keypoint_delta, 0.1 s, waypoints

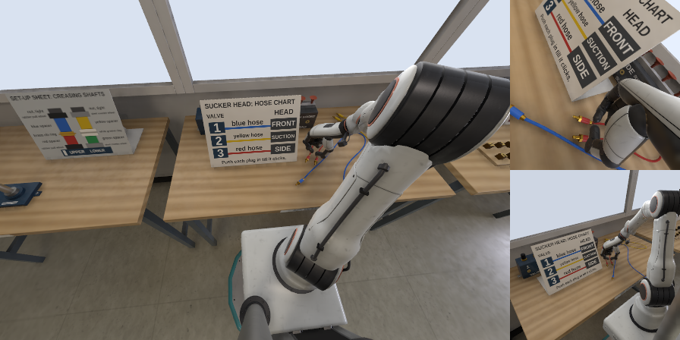R 288 640 527, 3 100 -8, -68 8 73, 0, tips 24 52 153, 26 81 156, 9 61 97, -14 59 85, -30 55 78. Base. Camera 1518, 0 83 56, 100 0 0

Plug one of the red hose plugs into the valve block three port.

R495504511504495469486500489t500489502i499510501m500501504r500499504l500500506 B500500500
